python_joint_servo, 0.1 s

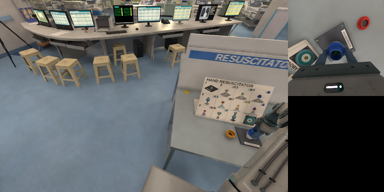R joints 29 54 0 72 0 54 75, 616 -304 64, 0 1 -100, -97 25 0, 57. Torso joints 480. Base. Camera -2 185 735, 65 30 -69, 42 -91 0
arm.servo_j([0.508, 0.941, 0.007, 1.261, 0.002, 0.942, 1.317])
arm.gripper.move(0.057)
torso.move(0.480)
base.move(0.000, 0.000, 0.000)

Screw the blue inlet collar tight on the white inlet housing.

arm.servo_j([0.443, 0.950, -0.113, 1.260, 0.124, 0.938, 1.726])
arm.gripper.move(0.046)
base.move(0.000, 0.000, -0.001)
